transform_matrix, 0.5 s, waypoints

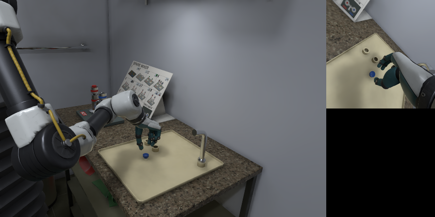R 369 -404 68, 0 0 -100, 91 -41 0, 33, tips 15 23 125, 24 71 125, 6 70 126, -10 40 66, -21 39 60. Base. Camera -343 -701 512, 89 30 -36, 33 -94 5
matrix: 0.414 0.910 -0.001 0.369 0.910 -0.414 -0.004 -0.404 -0.004 0.001 -1.000 0.068; gripper: 0.033; thumb: 0.015 0.023 0.125; index: 0.024 0.071 0.125; middle: 0.006 0.070 0.126; ring: -0.010 0.040 0.066; little: -0.021 0.039 0.060
base: 0.000 0.000 0.000

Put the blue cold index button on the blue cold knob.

matrix: 0.414 0.910 -0.001 0.372 0.910 -0.414 -0.004 -0.401 -0.004 0.001 -1.000 0.022; gripper: 0.032; index: 0.025 0.070 0.125; middle: 0.006 0.071 0.126
